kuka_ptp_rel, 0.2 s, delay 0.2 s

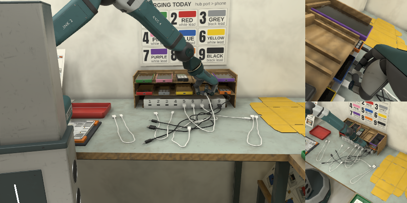R joints 75 42 90 11 34, 261 -636 883, 34 2 -94, -20 -98 -9, 0, tips 16 36 106, 19 56 107, 6 45 63. Torso joints 585. Base. Camera -741 -264 1178, 95 -14 -29, -15 -99 -3

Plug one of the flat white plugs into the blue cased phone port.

PTP_REL {A1 0.64, A2 -0.29, A3 0.60, A4 -0.27, A5 0.15}
SET_base({forward 0.3, left 0.0, turn_left 0.10})
